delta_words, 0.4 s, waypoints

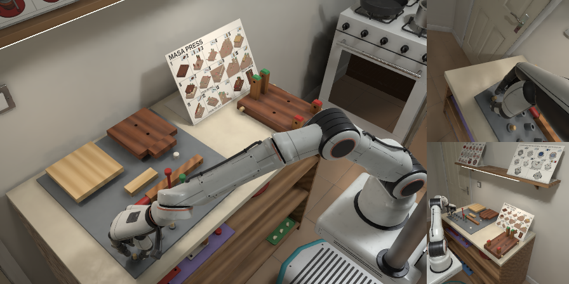R -224 1028 570, -1 100 0, -97 -1 23, 10, tips 21 44 176, 22 89 178, 9 62 106, -14 57 94, -30 56 85. Base. Camera 1070, 0 71 71, 100 -1 0

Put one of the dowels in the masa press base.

R down 3 close 4t500505500i500497500m500500499r500500500l500500500 B500500500
